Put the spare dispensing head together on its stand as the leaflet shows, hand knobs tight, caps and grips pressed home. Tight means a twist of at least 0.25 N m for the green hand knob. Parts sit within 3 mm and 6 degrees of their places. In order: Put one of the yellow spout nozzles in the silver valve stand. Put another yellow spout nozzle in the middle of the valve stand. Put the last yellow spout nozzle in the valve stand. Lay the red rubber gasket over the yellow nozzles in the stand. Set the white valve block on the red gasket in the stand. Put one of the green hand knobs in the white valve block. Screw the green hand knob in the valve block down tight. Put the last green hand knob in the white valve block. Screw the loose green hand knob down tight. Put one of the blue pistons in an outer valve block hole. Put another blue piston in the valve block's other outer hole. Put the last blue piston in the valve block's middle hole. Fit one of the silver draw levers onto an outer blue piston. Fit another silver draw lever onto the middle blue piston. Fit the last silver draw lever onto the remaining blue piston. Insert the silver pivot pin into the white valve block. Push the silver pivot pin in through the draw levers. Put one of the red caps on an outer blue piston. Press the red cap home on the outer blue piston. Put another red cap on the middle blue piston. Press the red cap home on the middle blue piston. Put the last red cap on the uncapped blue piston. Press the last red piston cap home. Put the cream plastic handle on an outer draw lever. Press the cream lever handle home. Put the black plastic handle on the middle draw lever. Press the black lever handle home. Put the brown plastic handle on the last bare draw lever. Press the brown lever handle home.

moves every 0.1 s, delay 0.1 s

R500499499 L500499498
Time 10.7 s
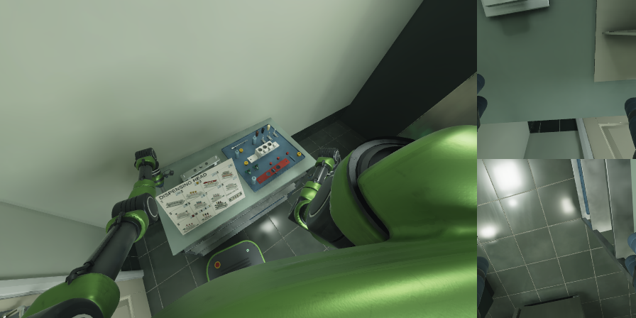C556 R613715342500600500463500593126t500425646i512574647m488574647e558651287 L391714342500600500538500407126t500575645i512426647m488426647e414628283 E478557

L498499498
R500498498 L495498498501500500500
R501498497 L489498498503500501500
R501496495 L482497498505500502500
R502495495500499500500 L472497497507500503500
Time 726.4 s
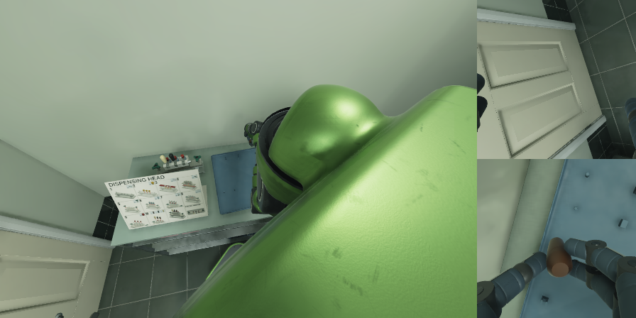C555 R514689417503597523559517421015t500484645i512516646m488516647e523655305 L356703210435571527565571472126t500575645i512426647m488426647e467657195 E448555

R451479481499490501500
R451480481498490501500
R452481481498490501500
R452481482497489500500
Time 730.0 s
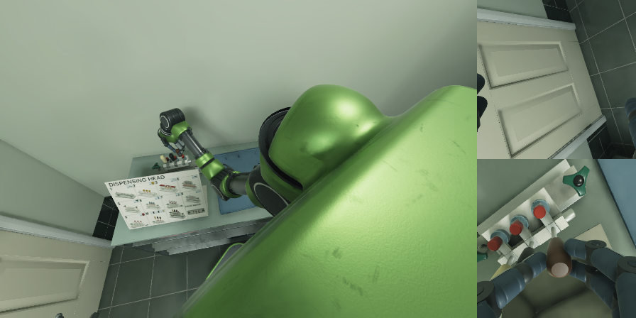C555 R418669378506600498597493475015t500484645i512516646m488516647e488644318 L357704207435571527565571473126t500575645i512426647m488426647e468659193 E448555

R500505499499500501500
R500507499
R500507499
R501505499500500500500
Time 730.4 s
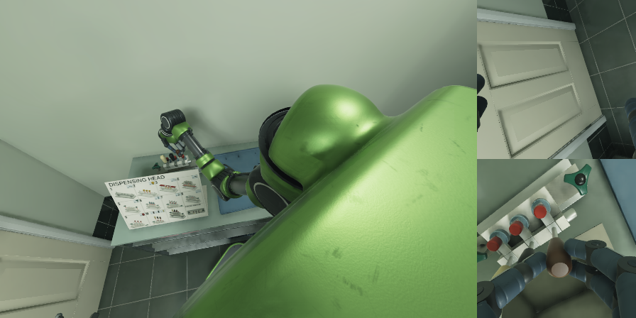C555 R418671378505600497597494475015t500484645i512516646m488516647e489644317 L357704207435571527565571473126t500575645i512426647m488426647e468659193 E448555

R501503499
hold
hold
hold
hold
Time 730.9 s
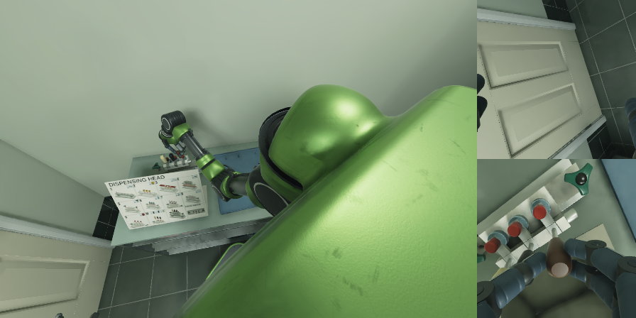C555 R418672378506600497597494475015t500484645i512516646m488516647e489645317 L357704207435571527565571473126t500575645i512426647m488426647e468659193 E448555

hold
R501499500
R501500501
R501501501
R501502501
R500503500
R500504499
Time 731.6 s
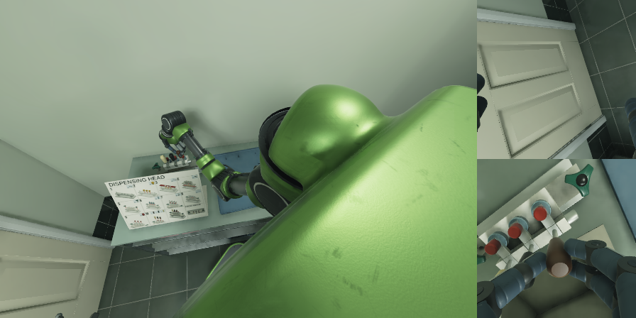C555 R418672378506600497597494475015t500483645i512516646m488516647e489645317 L357704207435571527565571473126t500575645i512426647m488426647e468659193 E448555

hold
Rt500505498i500496499m500496499
hold
hold
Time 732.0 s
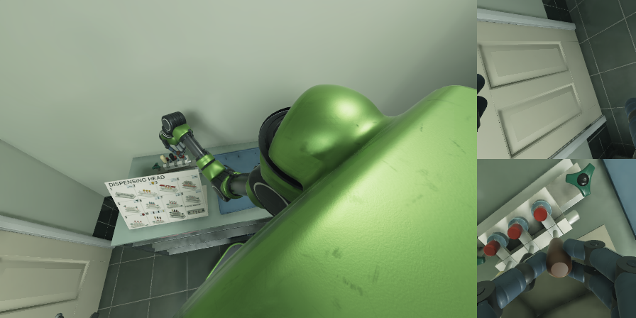C555 R418673378506600497597494475012t500485644i512514646m488514646e489645317 L357704207435571527565571473126t500575645i512426647m488426647e468659193 E448555

Ri500497499
hold
R501499499
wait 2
R501501499
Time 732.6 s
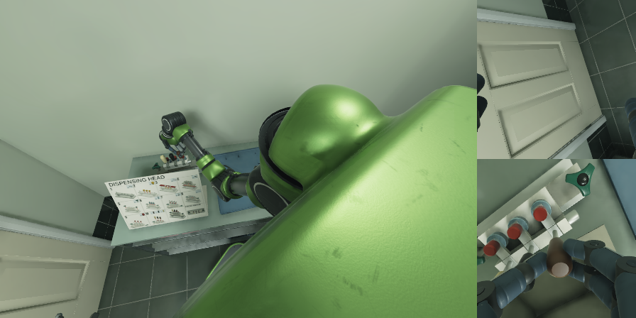C555 R418673378506600497597494475012t500485644i512514646m488514646e489645317 L357704207435571527565571473126t500575645i512426647m488426647e468659193 E448555

R501503499
R501504499
R501504499
hold
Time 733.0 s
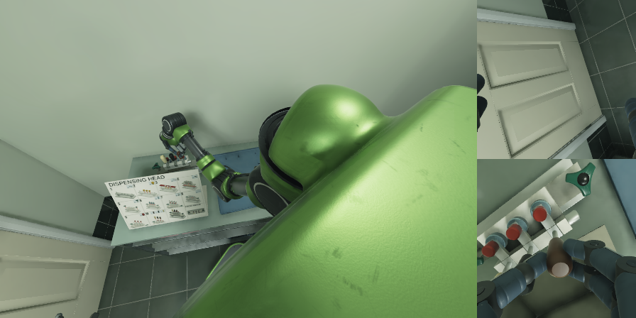C555 R418674378506600497597494475012t500485644i512514646m488514646e489645317 L357704207435571527565571473126t500575645i512426647m488426647e468659193 E448555

R501501499
R501500499
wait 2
Rt500503499
Rt500501500i500499500m500499500
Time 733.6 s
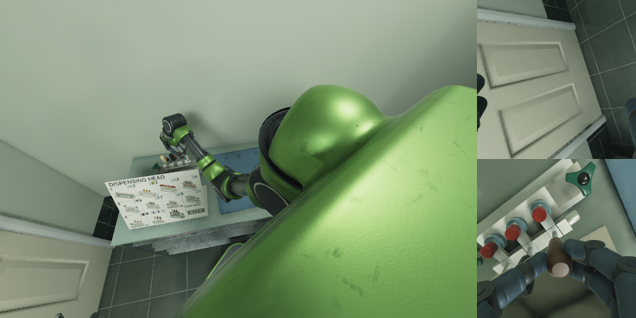C555 R418675378506600497597494475012t500485644i512514646m488514646e489645316 L357704207435571527565571473126t500575645i512426647m488426647e468659193 E448555

Rt500499500i500501500m500501500
Rt500498500i500502500m500502500
Rt500497500i500504500m500504500
Rt500496500i500505500m500505500
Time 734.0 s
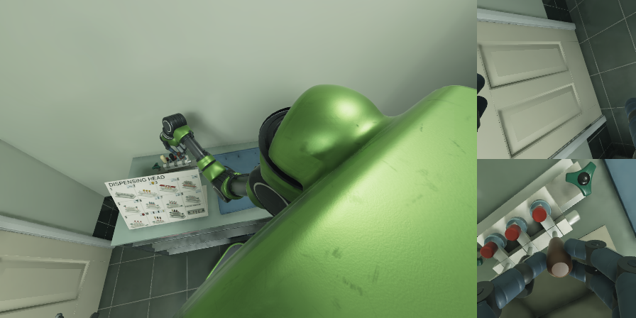C555 R418675378506600497597494475016t500483645i512516646m488516647e489645316 L357704207435571527565571473126t500575645i512426647m488426647e468659193 E448555

hold
Ri500502500m500504500
Rt500498500i500501500m500502500
Rt500498501
Ri500501501
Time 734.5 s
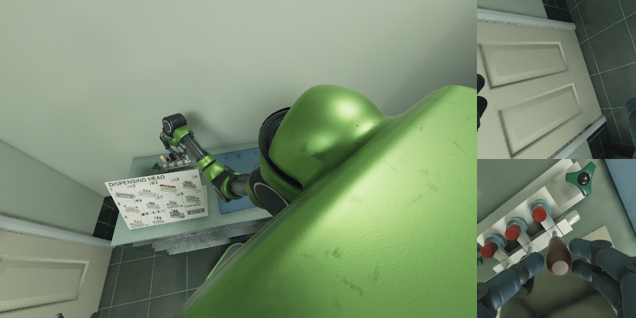C555 R418675378506600497597494475026t500478646i512521647m488521647e489645317 L357704207435571527565571473126t500575645i512426647m488426647e468659193 E448555

hold
Rt500499500
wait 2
R501497500
R501494500
R501490501
R500487500
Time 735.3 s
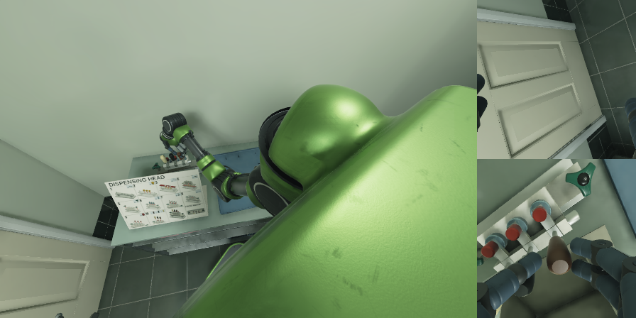C555 R418674378506600497597494475027t500477645i512521647m488521647e489645317 L357704207435571527565571473126t500575645i512426647m488426647e468659193 E448555

R501485500
R501485499
R504487499
R507489499t500504500i500495500m500495500
